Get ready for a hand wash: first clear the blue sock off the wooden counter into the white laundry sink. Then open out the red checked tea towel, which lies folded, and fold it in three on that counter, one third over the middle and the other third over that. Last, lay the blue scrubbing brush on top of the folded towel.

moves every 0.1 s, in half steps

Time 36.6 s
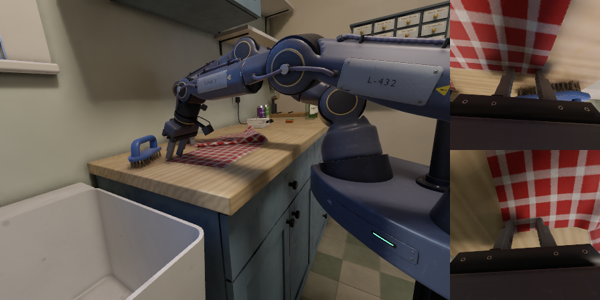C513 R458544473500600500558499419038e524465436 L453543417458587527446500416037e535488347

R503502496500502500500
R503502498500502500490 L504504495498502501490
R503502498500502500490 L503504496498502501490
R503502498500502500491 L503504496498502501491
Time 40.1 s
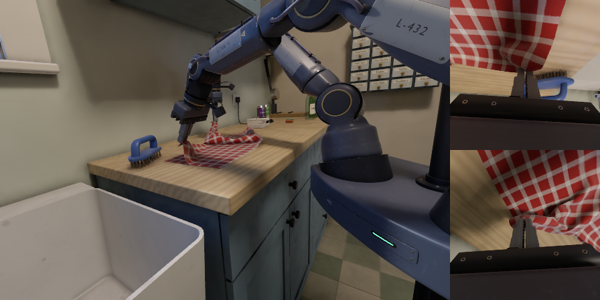C513 R489522498496600499528500404003e543452441 L463529411456585528445499416002e542466339

R591476568499530503500 L519484489504500503500
R588476567499530503500 L522484490
R589476569500530504500 L520484491501500502500
R591478568500530504500 L520486491501498502500
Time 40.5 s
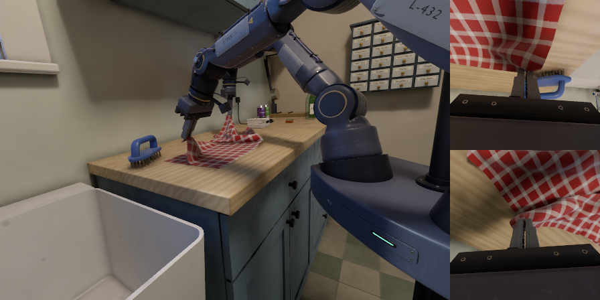C513 R507517512493600500507500400003e550451444 L467526410455584529445499416002e545460336

R592478565499530503500 L519484489502498503500
R593478556500530504500 L527484487
R591482540501528506500 L532482484501500502500
R599484520503526510500 L543480478504500503500e526460474
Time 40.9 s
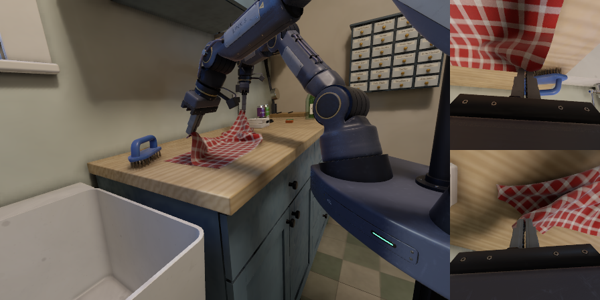C513 R526513523490599502486500401003e556451448 L472522407453583530446499416002e550454334

R603488500504524511500 L551478472e534454467
R609490478506522515500 L561476466502500503500e545450466
R609494466504522516500 L566474466502500503500
R609496462504522516500 L568476466502500503500
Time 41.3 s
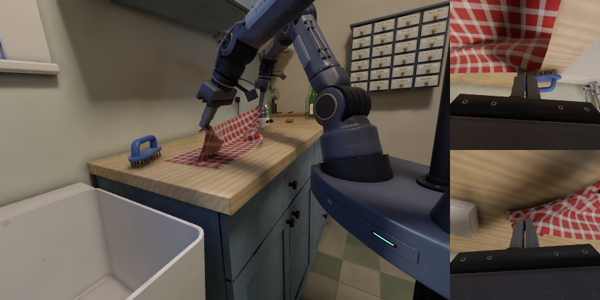C513 R548511519480598507470501405003e567441439 L484517401451581532446500416002e558444326

R609496462504522516500 L569476464502500503500
R608496460507520517500 L569478464502500503500
R608500460507520517500 L568480462502500503500
R606508456508518518500 L572492460502500503500
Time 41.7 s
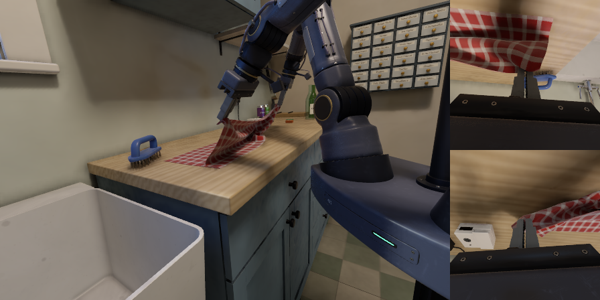C513 R570511511470594516456501410003e573435428 L498512393449579533446500416002e571435318

R599518456506516519500 L571506458502500503500
R595534453510512522500 L574526456503500505500
R589546450513508523500 L577540452504500507500
R586554449514506524500 L577552450504500507500
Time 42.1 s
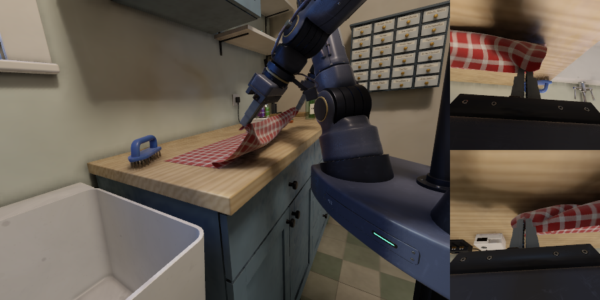C513 R589518501457587526449500414003e575434427 L514518384445576535446500416002e584430313

R584556449514504524500 L577558450504500507500
R584558449513504523500 L577560450503498505500
R578552451513502518500 L574556452503498505500
R571548455510502513500 L568548453
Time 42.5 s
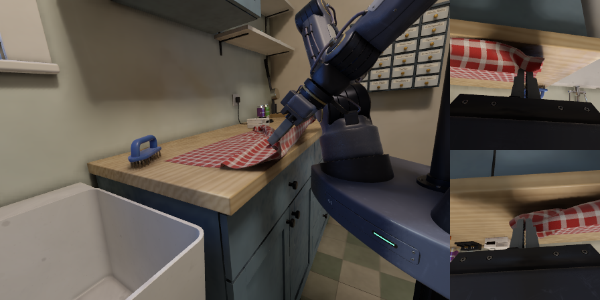C513 R606529491445576535447500416003e578441440 L529529374442573537446500416002e604431319

R564542459505502509500e533544559 L562542456501500502500
R558538461e532542553 L557538459
R556532464e532538541 L552536462
R549528468e529534534 L545530466
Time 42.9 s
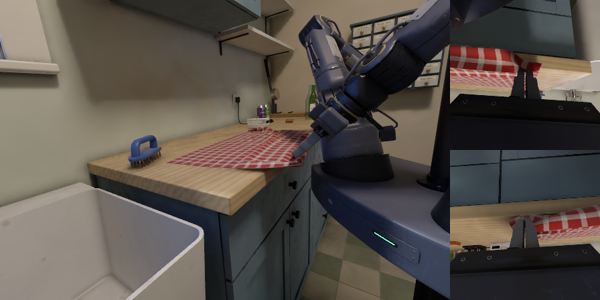C513 R618536484444574536446500416003e586449451 L540536366442572537446500416002e621436323

R540524473e523536533 L538526470
R529518482 L528520480
R518512487 L517514486
R509506492 L509508491
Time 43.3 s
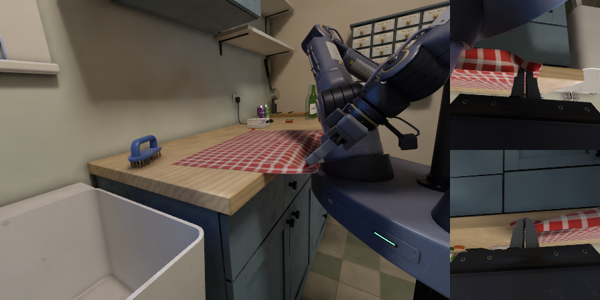C513 R624539480444574536446500416003e590455456 L546539362442572537446500416002e629439324

hold
hold
hold
hold
L498504497501500502500
